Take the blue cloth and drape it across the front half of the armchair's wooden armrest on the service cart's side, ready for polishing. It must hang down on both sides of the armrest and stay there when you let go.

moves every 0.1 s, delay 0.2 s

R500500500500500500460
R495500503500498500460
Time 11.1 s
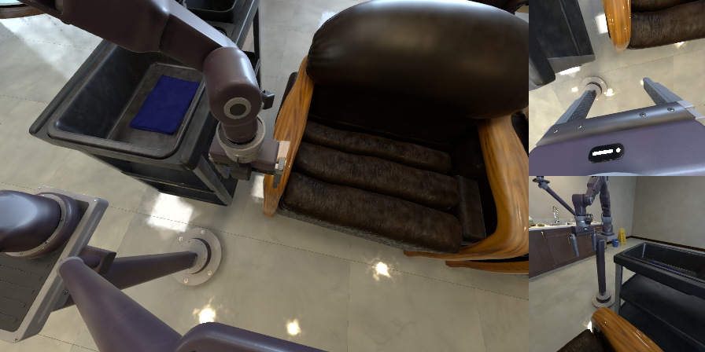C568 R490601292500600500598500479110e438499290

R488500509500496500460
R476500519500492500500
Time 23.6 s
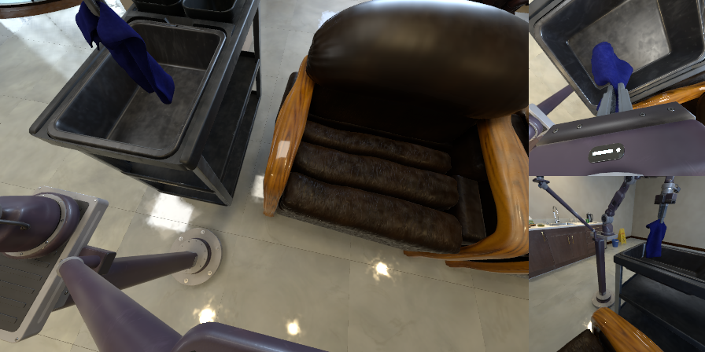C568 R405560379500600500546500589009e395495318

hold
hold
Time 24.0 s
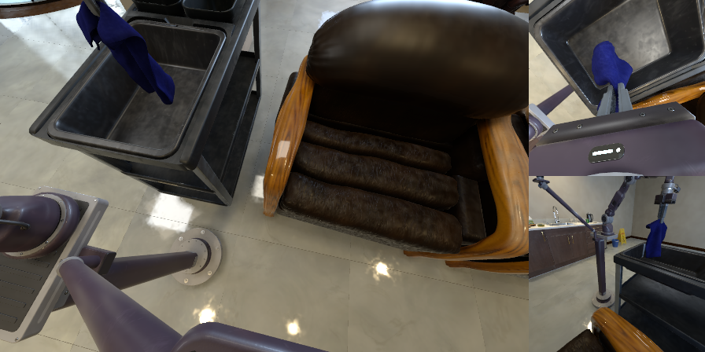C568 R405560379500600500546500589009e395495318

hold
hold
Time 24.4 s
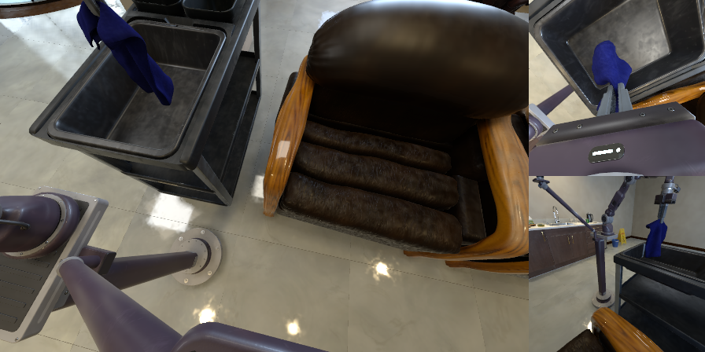C568 R405560379500600500546500589009e395495318

hold
R509499498501503499500
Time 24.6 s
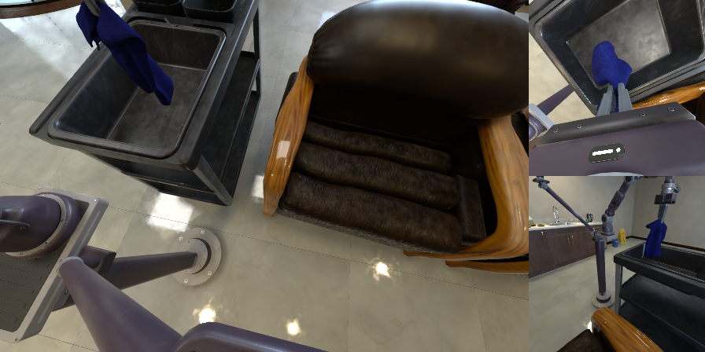C568 R405560379500600500546500589009e395495318

R520499496503506498500
R537500493506510496500
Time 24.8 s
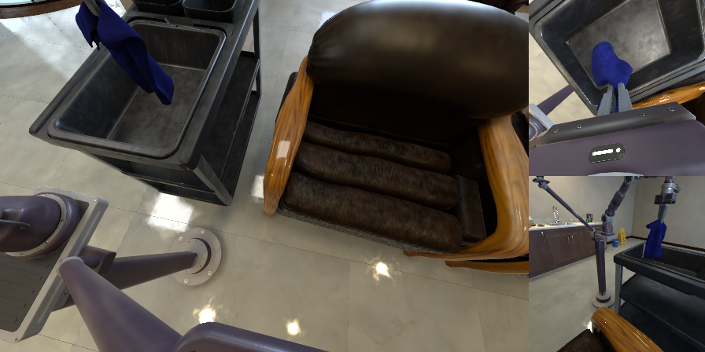C568 R405560379500600500546500589009e395495318

R549500490507512495500
R557499488508514494500
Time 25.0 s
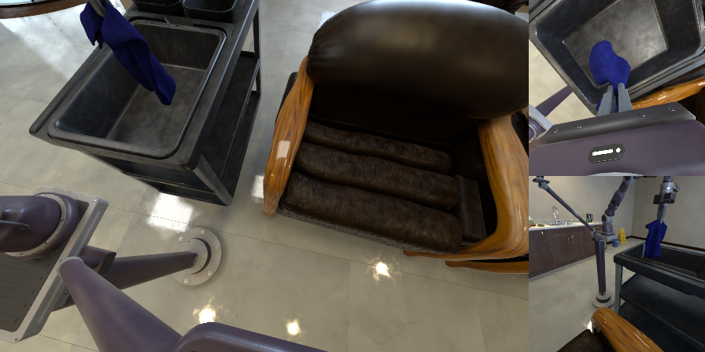C568 R410560378501600503550497587009e396494316

R559499487509515494500
R559499487509515494500
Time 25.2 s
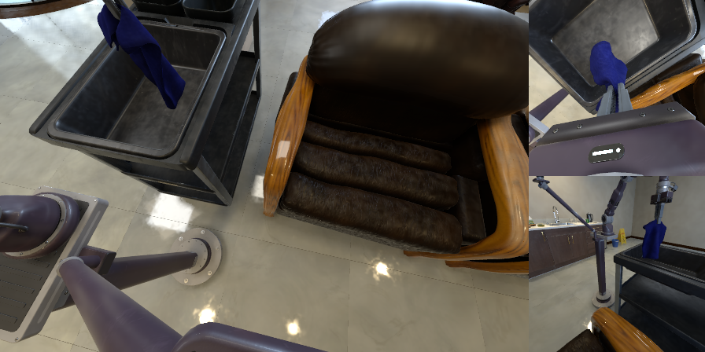C568 R421560376505600507557491582009e398491313

R560500487508515494500
R560501488508515493500
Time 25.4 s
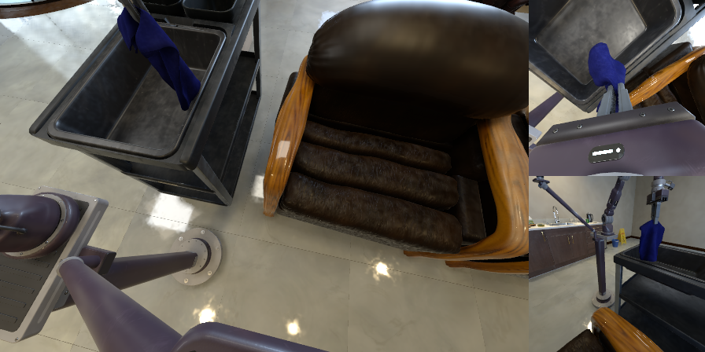C568 R433560374510599513564484575009e401489309

R559503488509515493500
R559505487509515493500
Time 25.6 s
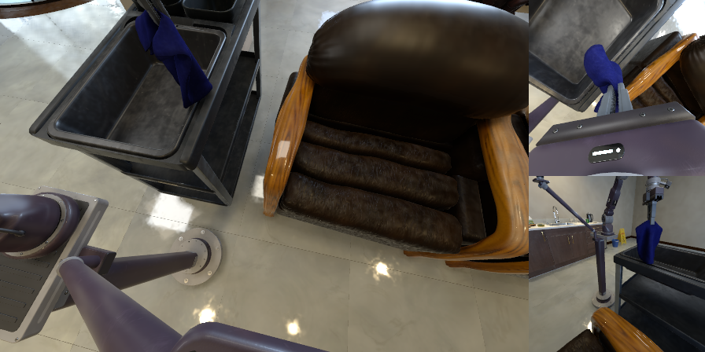C568 R445560371515598517571478567009e403488306

R560508487509515494500
R559511488508514494500
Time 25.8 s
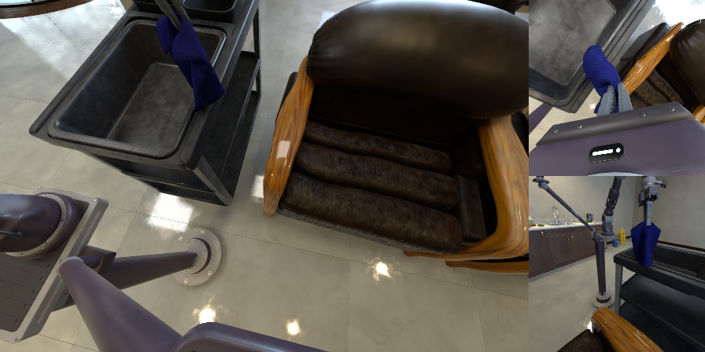C568 R456561368521596521576471558009e406488305

R559514488509514493500
R557516488508514493500
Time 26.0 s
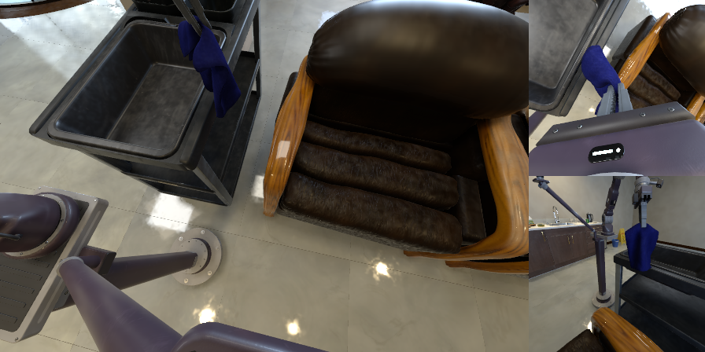C568 R468563366526594524580465549009e409489304

R556519488508514494500
R555522489508514494500
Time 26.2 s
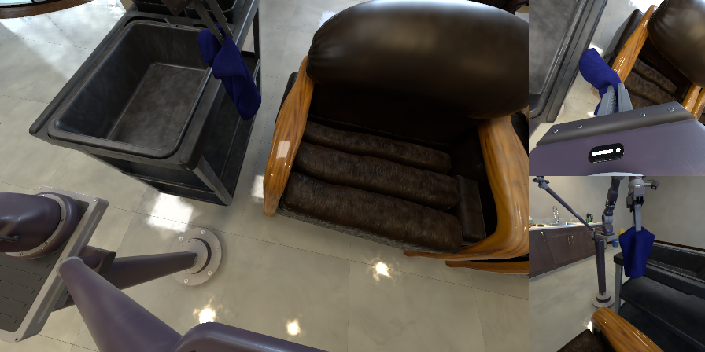C568 R479566363532591526583459539009e413490304

R554525490509514494500
R553527490508513494500
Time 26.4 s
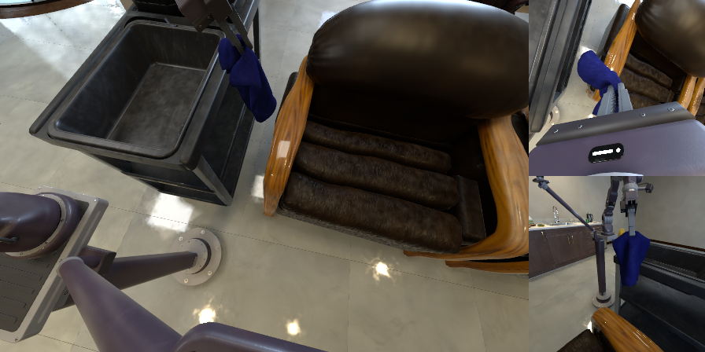C568 R490570361538589527584455529009e417493305

R552528489508513494500
R551530490508513494500
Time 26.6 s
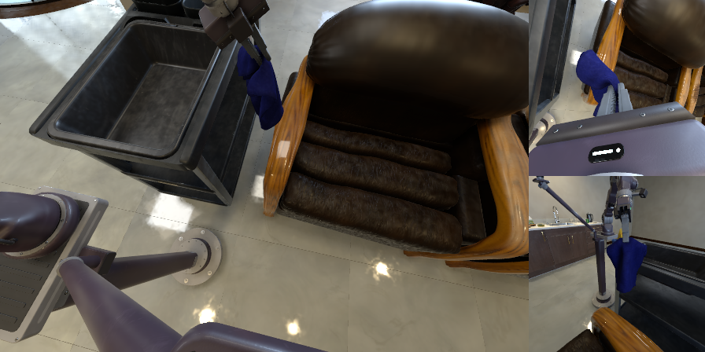C568 R501575359543586528585451519009e421496307

R551530490508513494500
R551531490507513494500
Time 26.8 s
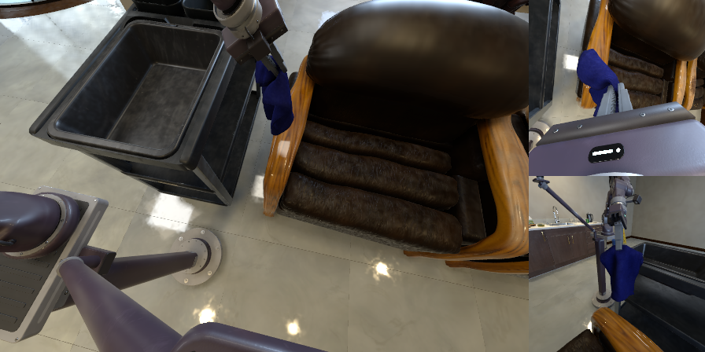C568 R511581356549583529584447509009e427501309

R550530490507512494500
R549532490508512494500
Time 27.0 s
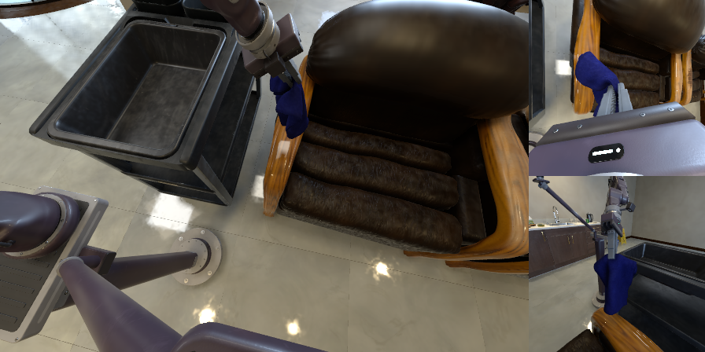C568 R521587354554579528583444499009e432507311

R547534490508512494500
R541540491507511495500
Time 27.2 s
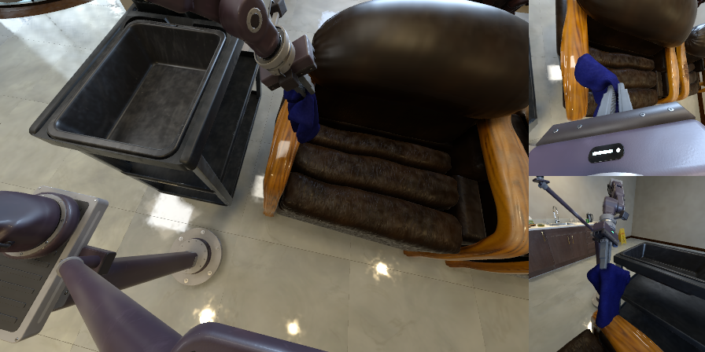C568 R531593352559576527581442490009e438514313

R534544494506510495500
R525550496505508496500
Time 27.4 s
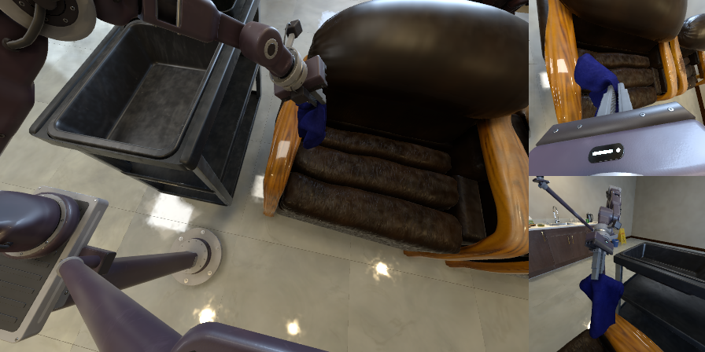C568 R540600349563573526578440481009e443523314

R515552498504506497500
R505554500
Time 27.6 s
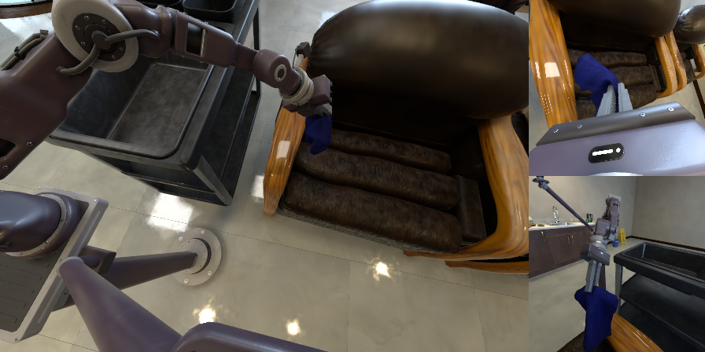C568 R547609348567571524574439474009e447533315

R496554502
R490554503
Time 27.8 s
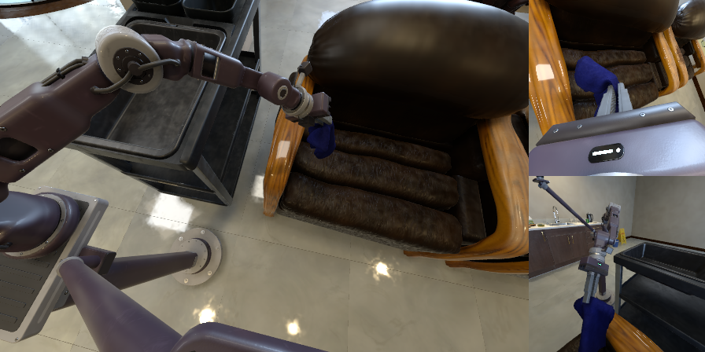C568 R550619347568569523573438470009e449544317

R486551504500501501500
R478545506498501504500
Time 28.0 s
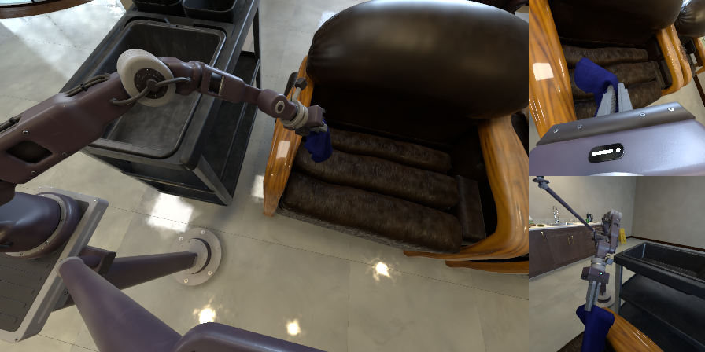C568 R549630348569569523572438469009e450552318

R469539508497500508500
R463528508496500512500
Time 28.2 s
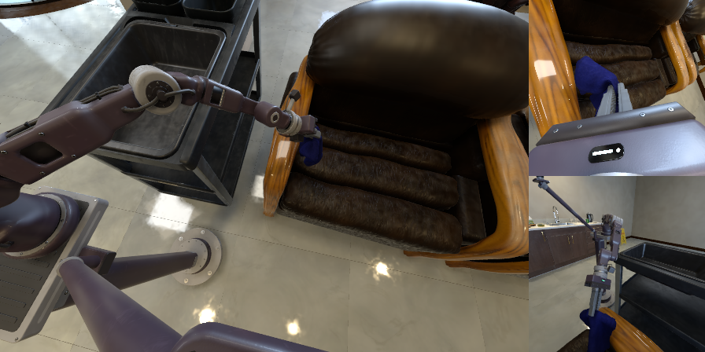C568 R546640348568570523573439469009e449560320

R462518509495500514500
R461511509494501515500
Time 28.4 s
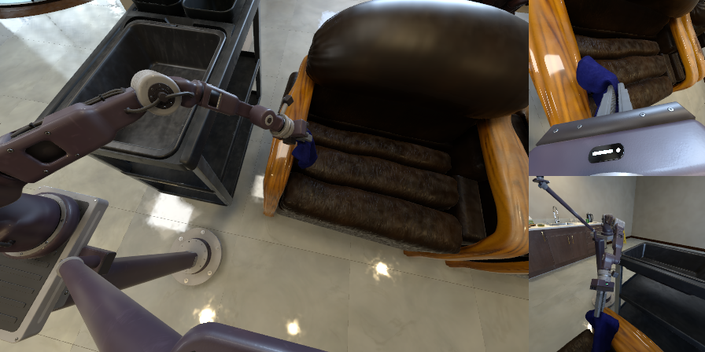C568 R539647350564574521576442471009e446564323

R462509509494501514500
R461511509495500514500
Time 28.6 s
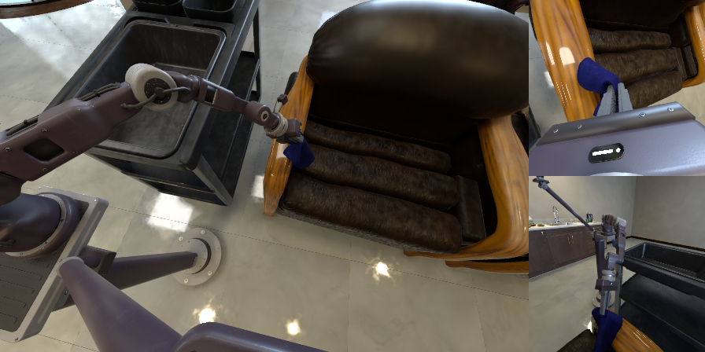C568 R532650352557580518581448473009e445562324

R460515509496500514500
R461520508497500512500
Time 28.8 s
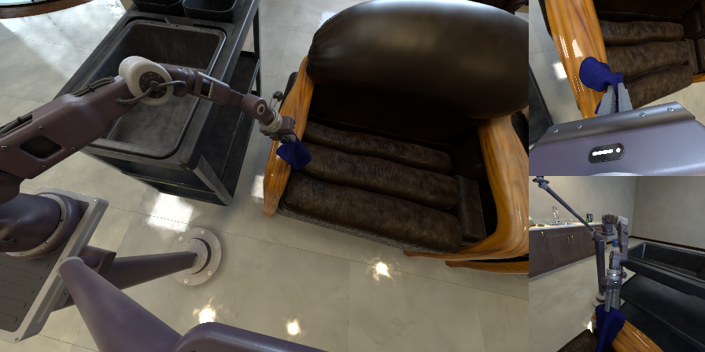C568 R524652354550586514585455474009e443560326

R465524507498500510500
R471527506500500508500
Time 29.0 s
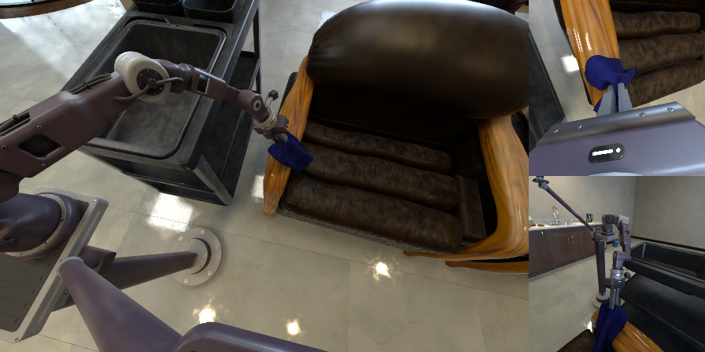C568 R516655355542590512589462475009e442559327

R476528505502499507500
R481529505504499506500
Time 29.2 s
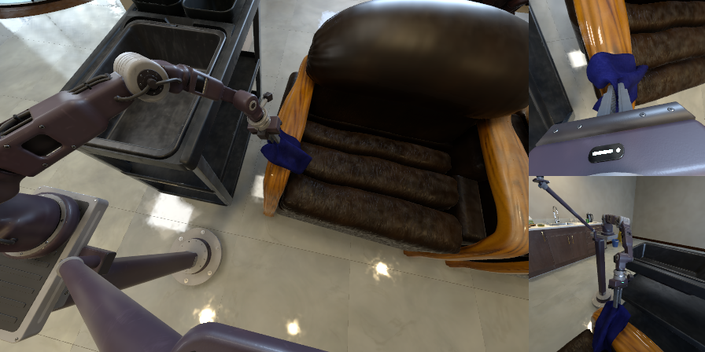C568 R510661357537592511591467475009e440560328

R485528503505499505500
R489525502506499504500
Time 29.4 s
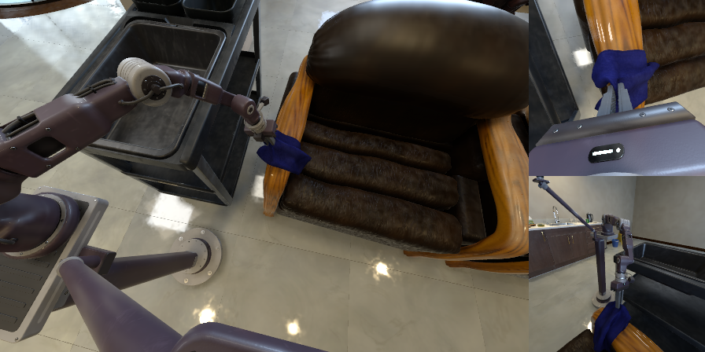C568 R505666358533594513592471475009e440563328

R492520502505499503500
R496512501503499502500
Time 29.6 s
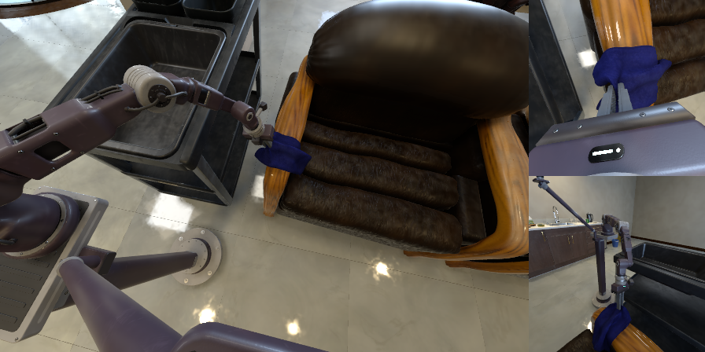C568 R502672358530594516593474475009e441566327

hold
R499501500
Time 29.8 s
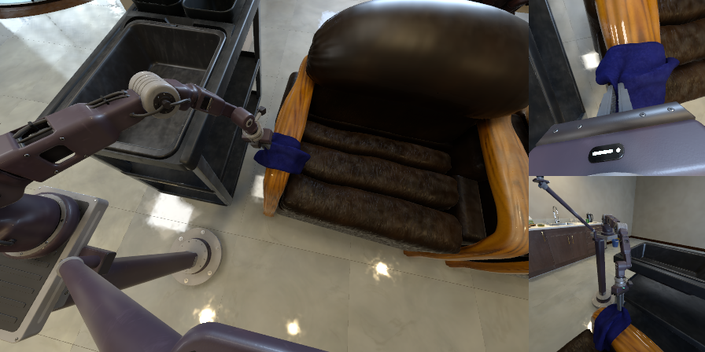C568 R501676359529594519594476475009e442569326

R499500500
hold
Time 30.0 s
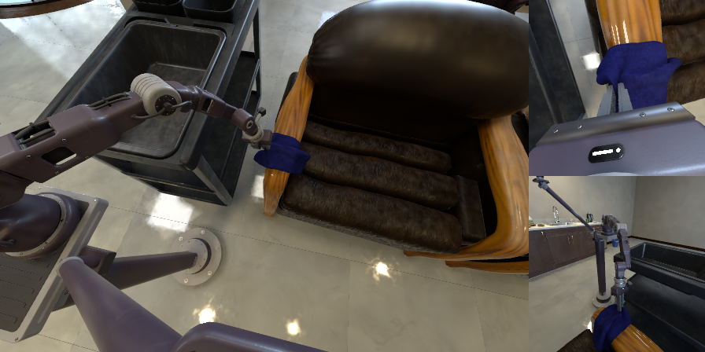C568 R501676359528594520594477475009e443570325

R500500500501500501500
R500500500
R500500500500500501540
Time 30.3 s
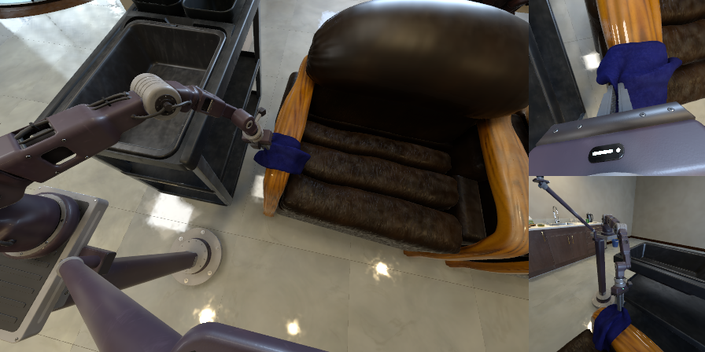C568 R501676359528594520594477475009e443570326

R500499500500500500540
R500500500500499500540
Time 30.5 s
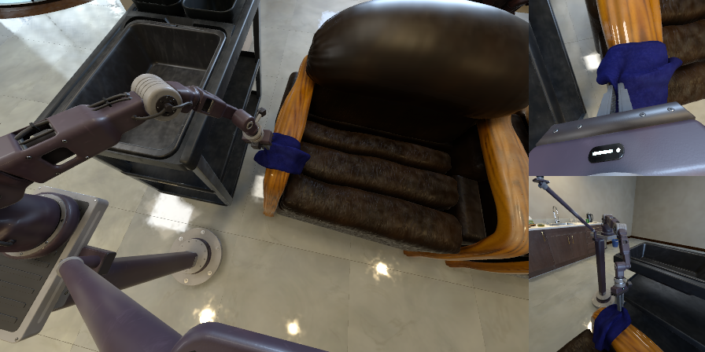C568 R501676359528594520594477475009e443570325

R499500500500500500540
R499500500500500501540
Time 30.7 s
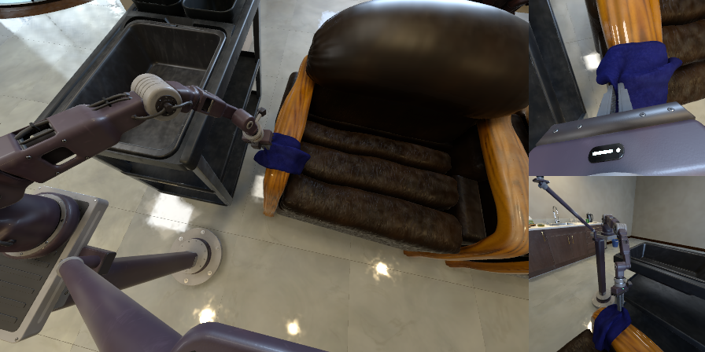C568 R501676359528594520594477475009e443570325

R500500500500500501525
hold
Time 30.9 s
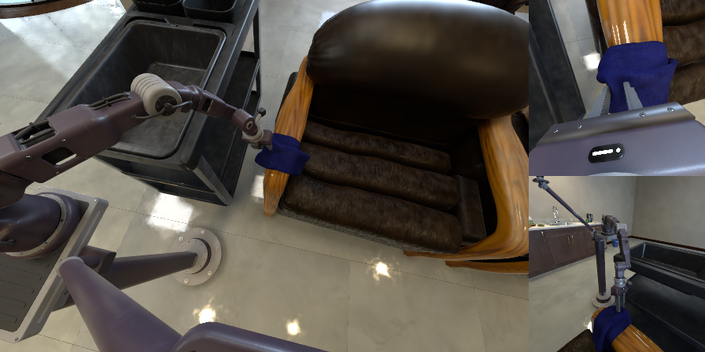C568 R501676359528594520594477475041e443570325

hold
R499497499
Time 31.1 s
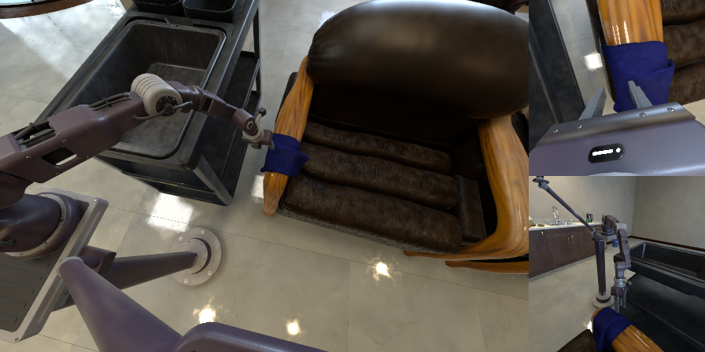C568 R501676359528594520594478475056e443570325

R499490498
R498479496
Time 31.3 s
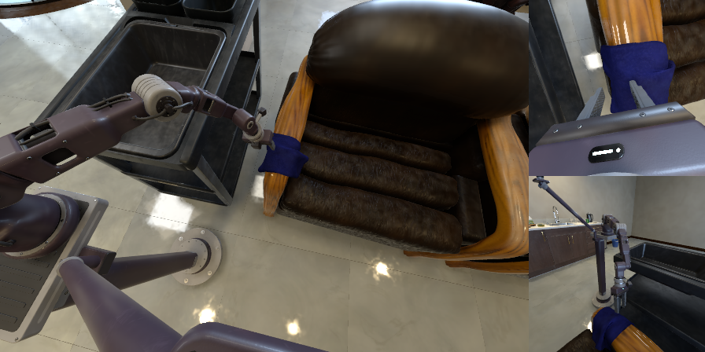C568 R501676359527594520594478475056e443570325

R496466494
R495457492
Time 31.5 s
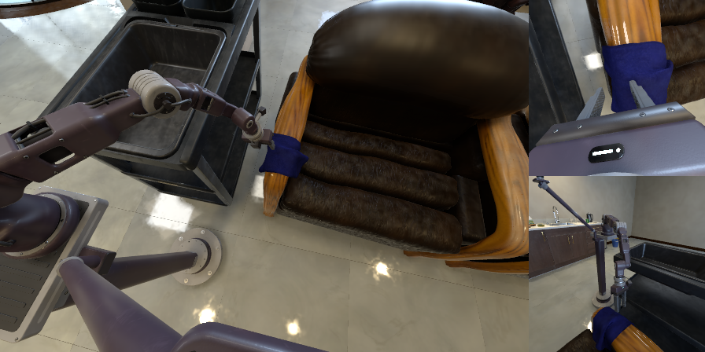C568 R501674358527594520594478475056e443568325

R495452491
R495452490
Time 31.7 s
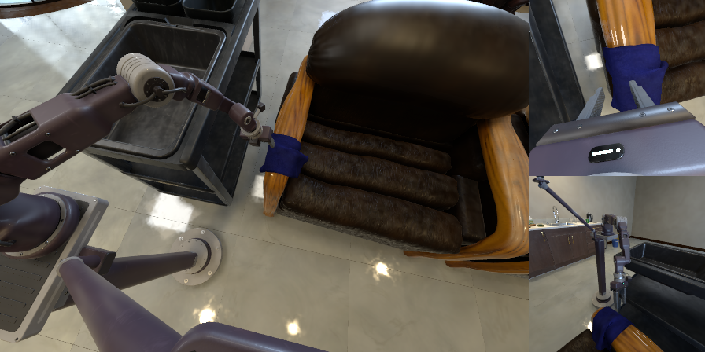C568 R500666357528594521594478475056e443560325

R494453490e491455496
R495460492e491463496
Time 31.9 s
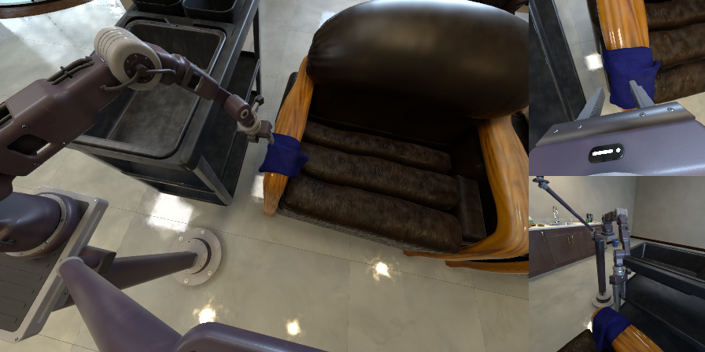C568 R499656355528594521594478475056e443549325

R496471495
R498483497
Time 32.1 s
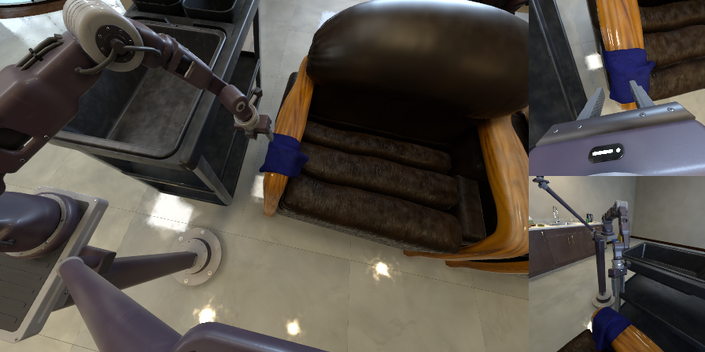C568 R498647353528594521594477475056e442540324

hold
hold
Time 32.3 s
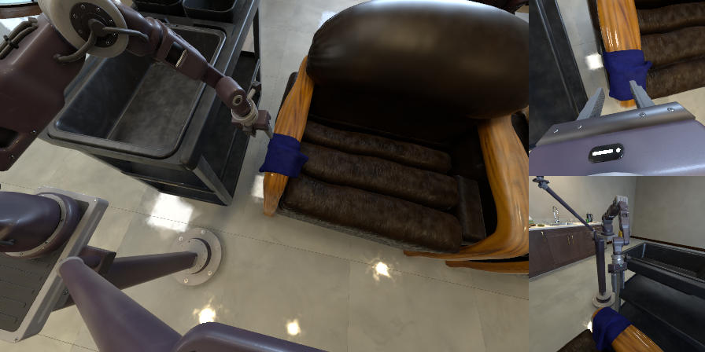C568 R497642352528594520594478475056e440534323

R500500500
hold
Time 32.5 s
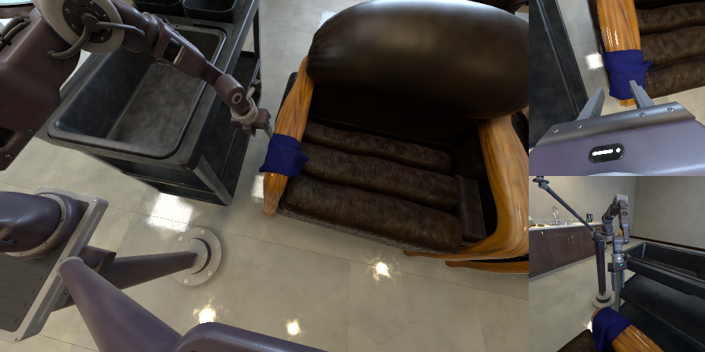C568 R497641352527594520594478475056e440532323

hold
hold
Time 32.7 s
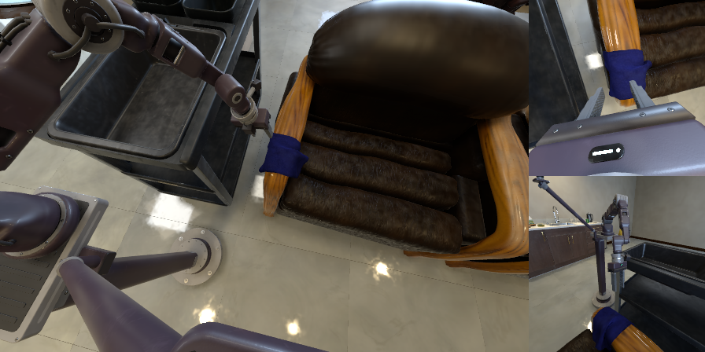C568 R497641352527594520594478475056e440532323

hold
hold
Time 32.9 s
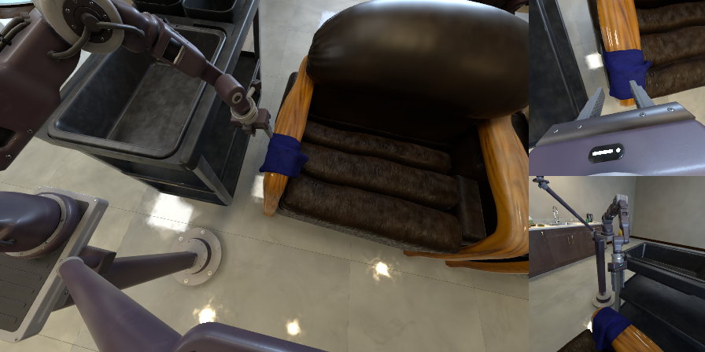C568 R497641352527594520594478475056e440532323

hold
hold
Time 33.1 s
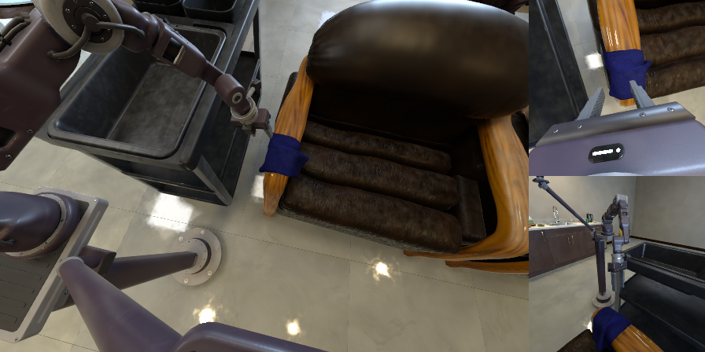C568 R497641352527594520594478475056e440532323

done
